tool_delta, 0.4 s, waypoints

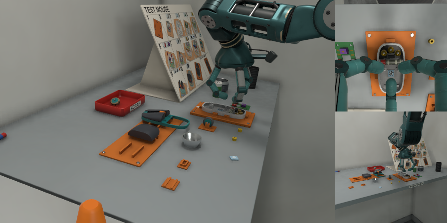R 198 258 754, 12 99 -5, -79 6 -61, 26, tips 0 -22 137, 19 11 137, -18 10 136. Base. Camera 307, 3 38 93, 100 -8 0

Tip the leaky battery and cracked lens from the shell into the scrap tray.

R501500493501503500501t500499501i501500502m499501501 B500500500
